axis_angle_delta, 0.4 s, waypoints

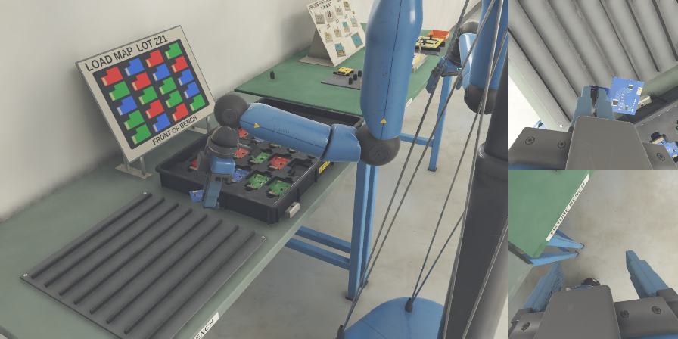R 341 -474 114, 39 -20 -90, -45 -89 0, 94. L 320 499 104, 11 29 -95, 93 -36 0, 10. Base. Camera -486 962 729, 69 -51 -51, -62 -79 -4

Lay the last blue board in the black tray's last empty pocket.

right position: 0.0 0.0 0.0
left position: 3.1 -14.7 0.0; rotation: 0.04 -0.07 -1.00 24.2; gripper: 0.0
base: 0.0 0.0 0.0
